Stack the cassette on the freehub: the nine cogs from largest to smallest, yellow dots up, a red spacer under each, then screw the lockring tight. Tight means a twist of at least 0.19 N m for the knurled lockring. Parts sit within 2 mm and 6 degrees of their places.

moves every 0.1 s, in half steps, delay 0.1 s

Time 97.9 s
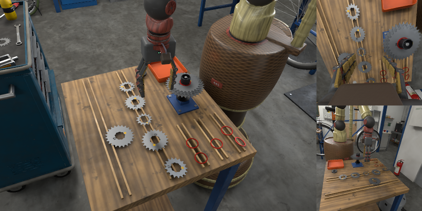C545 R501632400499600500595501530090e561492455

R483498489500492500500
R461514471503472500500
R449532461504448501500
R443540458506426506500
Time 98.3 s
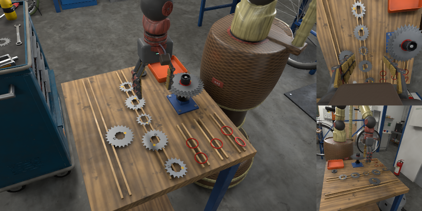C545 R497633397498600501591501542097e558494452

R446540461507412507500
R450538462506406508500
R453540465504406510500
R453542465502406510500
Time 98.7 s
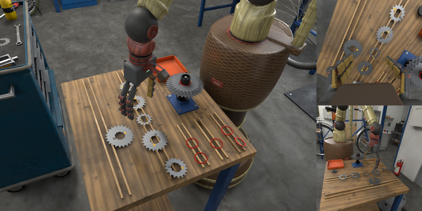C545 R486642388493600503550501587106e549503443

R453542465500410508500
R454542467500418508500
R459542471499430507500
R467538476499444504500
